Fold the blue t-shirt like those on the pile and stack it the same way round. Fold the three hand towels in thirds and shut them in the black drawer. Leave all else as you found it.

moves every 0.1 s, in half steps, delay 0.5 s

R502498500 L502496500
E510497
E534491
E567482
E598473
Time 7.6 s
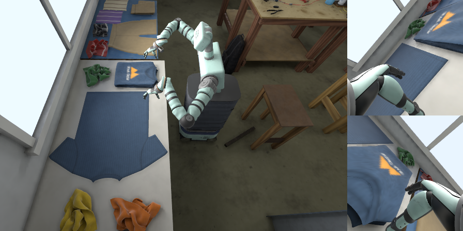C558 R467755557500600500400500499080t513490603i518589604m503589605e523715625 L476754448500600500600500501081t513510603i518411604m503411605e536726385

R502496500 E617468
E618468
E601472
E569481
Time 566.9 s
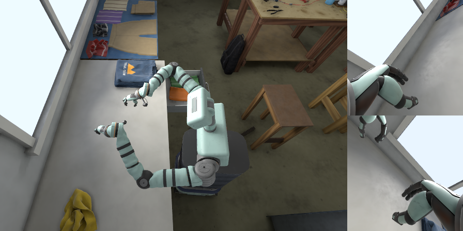C558 R440740412484599500401484500041t513512604i518566605m504567605e507712477 L412737354484599505595517475042t513488604i518433605m503433605e484730293

B505496561
B505496557
B505496553
B504497548
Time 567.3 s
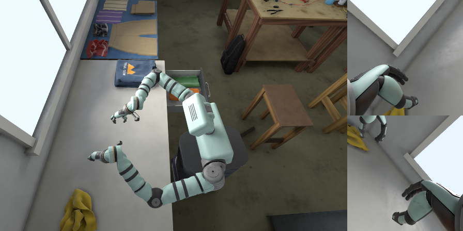C558 R430740380484599496404484477041t513512604i518566605m504567605e480712458 L416737317483599501599517497042t513488604i518433605m503433605e499730274

B503497543
B503497537
B503498531
B502498526
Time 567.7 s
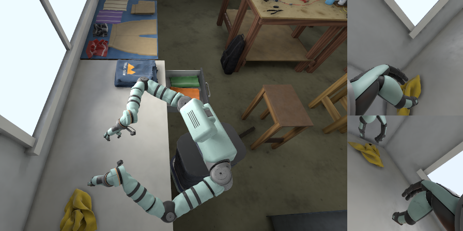C558 R427740356485599494409484463041t513512604i518566605m504567605e466712443 L423737292483599499598517513042t513488604i518433605m503433605e511730264

B502499520
B501499514
B501499508
hold
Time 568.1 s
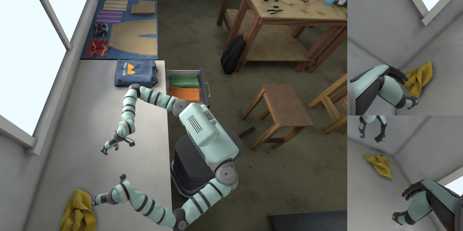C558 R428740337486599492414483451041t513512604i518566605m504567605e455712428 L432737273483599496595517525042t513488604i518433605m503433605e523730256

hold
hold
hold
B500500497
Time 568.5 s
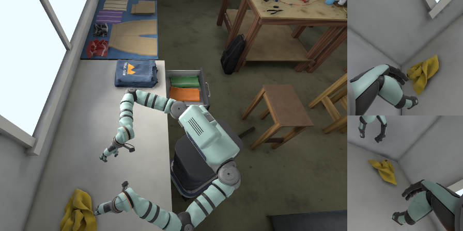C558 R429740328486599491417484446041t513512604i518566605m504567605e450712419 L437737265484599495594517530042t513488604i518433605m503433605e530730252

B500501485
B501501468
B502501453
B502502443
B502502441
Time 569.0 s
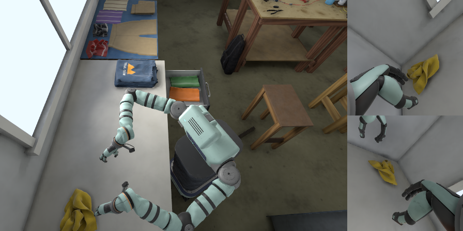C558 R429740329486599491417484446041t513512604i518566605m504567605e450712419 L436737265484599495594517530042t513488604i518433605m503433605e530730252

B502502446
B502501457
B501501474
hold
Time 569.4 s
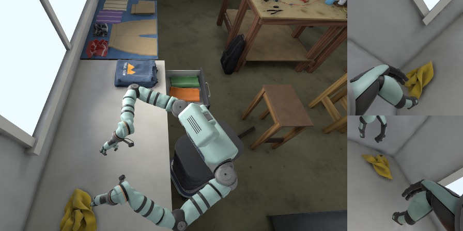C558 R426740341485599493413483454041t513512604i518566605m504567605e455712430 L428737277483599497596517522042t513488604i518433605m503433605e519730257

hold
hold
hold
hold
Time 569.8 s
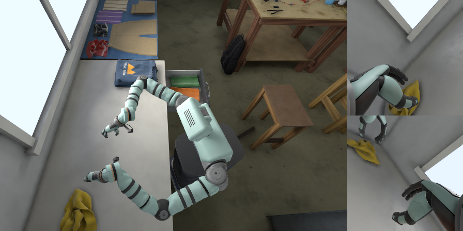C558 R423740365484599495407483469041t513512604i518566605m504567605e466712448 L415737302483599499598517506042t513488604i518433605m503433605e502730266

L502498486502492501500t500499500
L501502471504484499500t500491499i500506500m500503500
L501502463504480499500t500498500i500502500m500502500
L503502459504478499500t500492499i500505500m500503500
